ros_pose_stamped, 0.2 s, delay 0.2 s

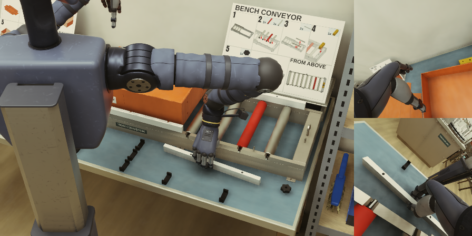R 202 -424 23, 13 -4 -99, -94 31 -14, 7, tips 17 36 123, 21 59 126, 3 57 125, -12 55 122, -28 54 110. L 587 -85 374, 0 0 -100, -100 0 0, 96, tips 15 12 123, 21 -106 124, 4 -106 125, -13 -107 122, -28 -104 102. Base. Camera -959 -361 1132, 78 3 -62, 3 -100 -2
right_pose: {position: {x: 0.2023, y: -0.4237, z: 0.0228}, orientation: {x: -0.584, y: 0.809, z: -0.055, w: 0.041}}
right_gripper: {position: 0.0072}
right_thumb: {thumb_x: 0.0169, thumb_y: 0.0362, thumb_z: 0.1234}
right_index: {index_x: 0.0212, index_y: 0.0593, index_z: 0.1256}
right_middle: {middle_x: 0.0035, middle_y: 0.0575, middle_z: 0.1254}
right_ring: {ring_x: -0.0124, ring_y: 0.0551, ring_z: 0.1218}
right_little: {little_x: -0.0275, little_y: 0.0545, little_z: 0.1096}
left_pose: {position: {x: 0.5867, y: -0.0848, z: 0.3739}, orientation: {x: -0.707, y: 0.707, z: 0.000, w: 0.000}}
left_gripper: {position: 0.0960}
left_thumb: {thumb_x: 0.0150, thumb_y: 0.0120, thumb_z: 0.1231}
left_index: {index_x: 0.0211, index_y: -0.1056, index_z: 0.1242}
left_middle: {middle_x: 0.0040, middle_y: -0.1062, middle_z: 0.1253}
left_ring: {ring_x: -0.0126, ring_y: -0.1069, ring_z: 0.1215}
left_little: {little_x: -0.0281, little_y: -0.1044, little_z: 0.1022}
base: {forward: 0.0000, left: 0.0000, turn_left: 0.000}

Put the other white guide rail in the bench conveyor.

right_pose: {position: {x: 0.1988, y: -0.4244, z: 0.0460}, orientation: {x: -0.588, y: 0.807, z: -0.051, w: 0.037}}
right_gripper: {position: 0.0000}
right_thumb: {thumb_x: 0.0193, thumb_y: 0.0751, thumb_z: 0.1015}
right_index: {index_x: 0.0191, index_y: 0.0340, index_z: 0.1133}
right_middle: {middle_x: 0.0045, middle_y: 0.0455, middle_z: 0.1194}
right_ring: {ring_x: -0.0116, ring_y: 0.0489, ring_z: 0.1193}
right_little: {little_x: -0.0276, little_y: 0.0551, little_z: 0.1096}
left_pose: {position: {x: 0.5868, y: -0.0850, z: 0.3739}, orientation: {x: -0.707, y: 0.707, z: 0.000, w: 0.000}}
base: {forward: 0.0002, left: 0.0000, turn_left: 0.000}
